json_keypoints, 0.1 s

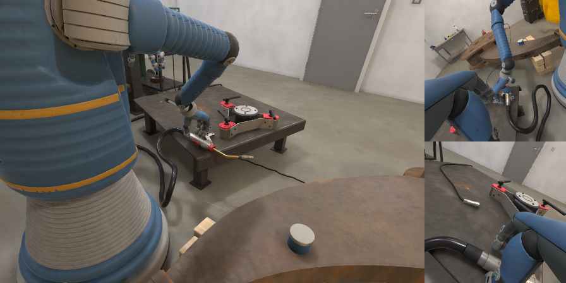R 684 75 56, 0 15 -99, 100 -3 -1, 60, tips 26 32 198, 36 118 200, 7 118 200, -22 119 194. L 590 373 426, 0 -1 -100, -29 96 0, 154, tips 26 17 196, 37 -167 198, 7 -168 200, -22 -169 194. Camera -244 -802 744, 68 53 -50, 63 -77 4
{"right": {"points": [684.3, 57.5, 174.4, 644.2, 76.6, 56.0, 724.0, 74.3, 55.5], "thumb": [26.3, 32.0, 198.2], "index": [36.5, 117.6, 199.8], "middle": [7.3, 117.9, 199.5], "ring": [-21.6, 118.5, 193.6]}, "left": {"points": [590.3, 373.8, 546.3, 564.6, 456.2, 425.9, 614.8, 290.0, 426.6], "thumb": [26.5, 17.4, 196.4], "index": [37.0, -167.1, 198.5], "middle": [7.0, -167.7, 199.6], "ring": [-22.0, -168.6, 193.7]}}

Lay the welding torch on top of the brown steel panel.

{"right": {"points": [682.8, 57.8, 154.6, 643.6, 77.4, 36.1, 723.0, 74.9, 36.0], "thumb": [26.6, 32.6, 197.7], "index": [36.5, 117.2, 199.3], "middle": [7.3, 118.1, 199.6], "ring": [-21.6, 118.4, 193.6]}, "left": {"points": [590.5, 373.7, 546.1, 564.8, 456.3, 425.8, 614.9, 290.0, 426.3], "thumb": [26.4, 17.3, 196.4], "index": [37.1, -167.0, 198.5], "middle": [7.1, -167.6, 199.6], "ring": [-22.1, -168.5, 193.7]}}
